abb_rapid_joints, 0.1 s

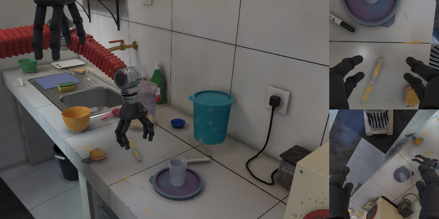R joints 120 -5 -73 58 107 -115 -19, 465 81 504, 0 0 -100, 0 100 0, 126, tips 18 -74 147, 18 74 147, -18 74 147, -18 -74 147. L joints 102 56 -120 88 -80 57 -107, 564 362 96, 13 -14 -98, -71 -70 1, 82, tips 18 49 147, 18 -49 147, -18 -49 147, -18 49 147. Torso joints 459. Camera 771 -553 654, -10 90 -42, 99 12 1
T_ROB_R: MoveAbsJ [119.8,-4.6,-73.4,58.1,107.4,-115.3,-19.4], vmax, fine, tool0;
T_ROB_R: g_MoveTo 126.1;
T_ROB_R: Set_thumb [18.4,-73.8,146.7];
T_ROB_R: Set_index [18.4,73.6,146.7];
T_ROB_R: Set_middle [-18.4,73.6,146.7];
T_ROB_R: Set_ring [-18.4,-73.6,146.7];
T_ROB_L: MoveAbsJ [101.8,55.9,-119.8,88.2,-79.9,57.4,-107.2], vmax, fine, tool0;
T_ROB_L: g_MoveTo 81.7;
T_ROB_L: Set_thumb [18.1,49.1,146.6];
T_ROB_L: Set_index [18.4,-48.6,147.1];
T_ROB_L: Set_middle [-18.4,-48.6,146.8];
T_ROB_L: Set_ring [-18.4,49.2,146.7];
Set_torso [458.6];

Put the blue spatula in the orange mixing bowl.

T_ROB_L: MoveAbsJ [101.4,55.0,-119.9,85.5,-79.4,61.0,-115.5], vmax, fine, tool0;
T_ROB_L: g_MoveTo 82.1;
T_ROB_L: Set_thumb [18.1,48.5,147.2];
T_ROB_L: Set_index [18.4,-48.5,147.1];
T_ROB_L: Set_middle [-18.4,-48.2,146.8];
T_ROB_L: Set_ring [-18.4,48.8,146.6];
